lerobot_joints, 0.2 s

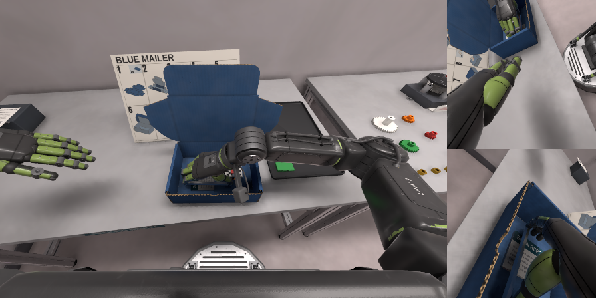R joints 67 28 -81 123 64 -63 4, 328 49 845, 10 0 -99, 4 100 0, 96, tips 15 -21 118, 21 119 116, 4 114 120, -12 112 119, -28 108 100. L joints 129 104 -105 116 116 -98 -50, 271 416 984, -5 13 -99, -34 93 14, 29, tips 55 -104 74, 27 -143 97, 4 -153 102, -17 -145 98, -40 -122 85. Torso joints 350. Base. Head 0 52. Camera 96 2 1312, 61 0 -79, 0 -100 0
{"right_j1.pos": 67.2, "right_j2.pos": 27.5, "right_j3.pos": -80.6, "right_j4.pos": 122.7, "right_j5.pos": 63.6, "right_j6.pos": -62.5, "right_j7.pos": 4.0, "right_grip.pos": 100, "right_thumb_x.pos": 14.9, "right_thumb_y.pos": -21.4, "right_thumb_z.pos": 117.5, "right_index_x.pos": 21.4, "right_index_y.pos": 119.3, "right_index_z.pos": 116.1, "right_middle_x.pos": 3.7, "right_middle_y.pos": 114.5, "right_middle_z.pos": 119.7, "right_ring_x.pos": -12.2, "right_ring_y.pos": 112.5, "right_ring_z.pos": 118.8, "right_little_x.pos": -27.6, "right_little_y.pos": 108.2, "right_little_z.pos": 99.6, "left_j1.pos": 129.3, "left_j2.pos": 104.3, "left_j3.pos": -104.6, "left_j4.pos": 115.6, "left_j5.pos": 116.3, "left_j6.pos": -97.9, "left_j7.pos": -50.1, "left_grip.pos": 30, "left_thumb_x.pos": 55.1, "left_thumb_y.pos": -103.9, "left_thumb_z.pos": 74.1, "left_index_x.pos": 26.9, "left_index_y.pos": -143.1, "left_index_z.pos": 97.2, "left_middle_x.pos": 4.0, "left_middle_y.pos": -153.1, "left_middle_z.pos": 102.4, "left_ring_x.pos": -17.2, "left_ring_y.pos": -144.6, "left_ring_z.pos": 97.9, "left_little_x.pos": -39.8, "left_little_y.pos": -122.4, "left_little_z.pos": 85.1, "t1.pos": 350.4, "forward.pos": 0.0, "left.pos": 0.0, "turn_left.pos": 0.0, "pan.pos": -0.1, "tilt.pos": 52.0}

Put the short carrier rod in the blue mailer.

{"right_j1.pos": 66.9, "right_j2.pos": 27.6, "right_j3.pos": -80.9, "right_j4.pos": 122.5, "right_j5.pos": 63.3, "right_j6.pos": -62.3, "right_j7.pos": 3.8, "right_grip.pos": 100, "right_thumb_x.pos": 14.9, "right_thumb_y.pos": -19.1, "right_thumb_z.pos": 118.6, "right_index_x.pos": 21.0, "right_index_y.pos": 109.1, "right_index_z.pos": 120.6, "right_middle_x.pos": 3.7, "right_middle_y.pos": 114.5, "right_middle_z.pos": 119.1, "right_ring_x.pos": -12.4, "right_ring_y.pos": 112.8, "right_ring_z.pos": 118.2, "right_little_x.pos": -28.4, "right_little_y.pos": 110.1, "right_little_z.pos": 97.6, "left_j1.pos": 129.3, "left_j2.pos": 104.3, "left_j3.pos": -104.6, "left_j4.pos": 115.6, "left_j5.pos": 116.3, "left_j6.pos": -97.9, "left_j7.pos": -50.0, "left_grip.pos": 30, "left_thumb_x.pos": 55.1, "left_thumb_y.pos": -104.0, "left_thumb_z.pos": 74.1, "left_index_x.pos": 26.8, "left_index_y.pos": -143.2, "left_index_z.pos": 97.1, "left_middle_x.pos": 3.4, "left_middle_y.pos": -152.4, "left_middle_z.pos": 103.0, "left_ring_x.pos": -17.2, "left_ring_y.pos": -144.6, "left_ring_z.pos": 97.9, "left_little_x.pos": -39.8, "left_little_y.pos": -122.4, "left_little_z.pos": 85.1, "t1.pos": 350.4, "forward.pos": 0.0, "left.pos": 0.0, "turn_left.pos": 0.0, "pan.pos": 0.0, "tilt.pos": 52.0}
